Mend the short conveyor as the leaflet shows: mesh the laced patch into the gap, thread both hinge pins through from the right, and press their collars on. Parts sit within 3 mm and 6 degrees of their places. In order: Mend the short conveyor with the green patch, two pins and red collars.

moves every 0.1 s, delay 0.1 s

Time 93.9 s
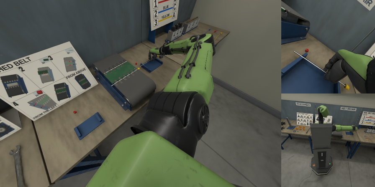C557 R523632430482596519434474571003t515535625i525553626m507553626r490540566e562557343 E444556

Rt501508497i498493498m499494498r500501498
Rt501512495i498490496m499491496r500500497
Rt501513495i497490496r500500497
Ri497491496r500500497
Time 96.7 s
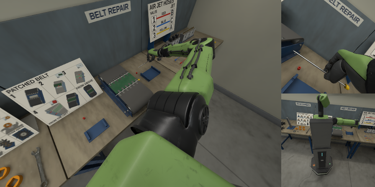C557 R517635428478595524436468569000t515537624i523551626m507552625r490543556e564562341 E444556

R482506494505500504500
R482506495505500504500
R483507495505500504500t500513495i499493497
R483507494504500504500
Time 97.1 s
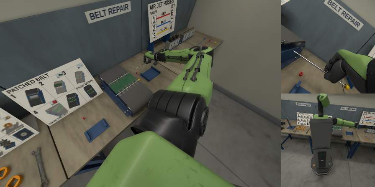C557 R510637426473592529438460567000t515537624i523551626m507552625r490543556e566568339 E444556

R483506493503501503500
R485503493i498495498
R487501492500500500500
R490501492499500499500
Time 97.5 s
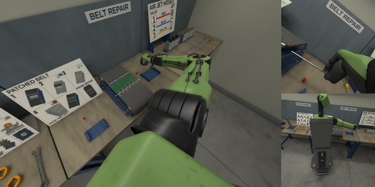C557 R502640423470589534440455566000t514537624i524551625m507552625r490543556e566575337 E444556

R494501493
R496500495499500499500
hold
hold
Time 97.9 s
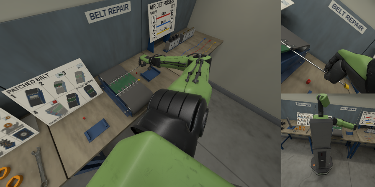C557 R500640421471590533439457567000t514537624i523551625m507552625r490543556e566574337 E444556

hold
hold
R500499499499502498500
R500499498499503496500
R498499498500502498500
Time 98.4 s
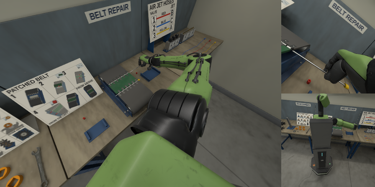C557 R500640421474591532440458568000t514537624i523551625m507552625r490543556e566572337 E444556

R497500499501501500500
R497501499
R497500499
hold
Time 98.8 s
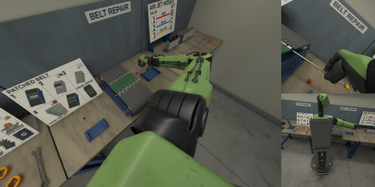C557 R499640420475591533441458569000t514537624i523551625m507552625r490543556e566573337 E444556

hold
hold
R499499500
R499499499t502513496m499493497
R498499498
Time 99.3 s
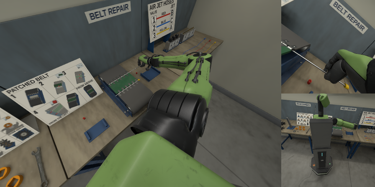C557 R499640420475591533441458569000t514537624i523551625m507552625r490543556e566573337 E444556

R497499498500501500500
R497500498
R498500497
hold
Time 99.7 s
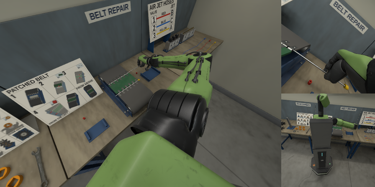C557 R498640419475591534441458569000t514536624i523551625m506552626r490543556e566573337 E444556

R498499498
hold
hold
R498499499
R499499500
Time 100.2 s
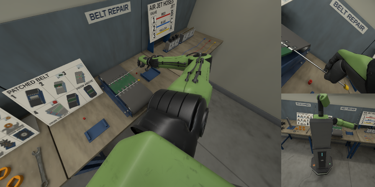C557 R498641419475591534441458569000t514536624i523551625m506552626r490543556e566573337 E444556

R500499501
R500500501
hold
R500500500
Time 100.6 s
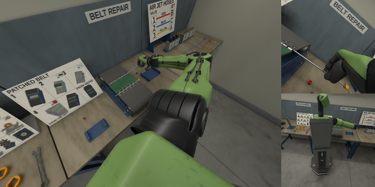C557 R498640420475591534441458569000t514536624i523551625m506552626r490543556e566573337 E444556

hold
hold
R500499501501499499500
R501498501501499498500
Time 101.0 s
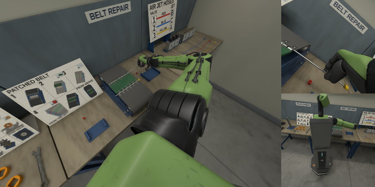C557 R498640420475591534441458569000t515537624i523551625m506552626r490543556e566573337 E444556

R501500501
R501502500
hold
hold
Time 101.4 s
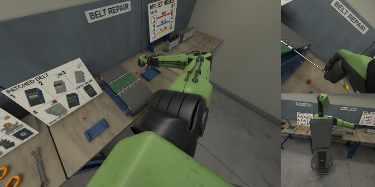C557 R499640420476591534440459568000t515537624i523551626m506552626r490543556e566572338 E444556

hold
R499499499
R499499498t502514495i499495498m499493496
R498500497
R498500497500500499500
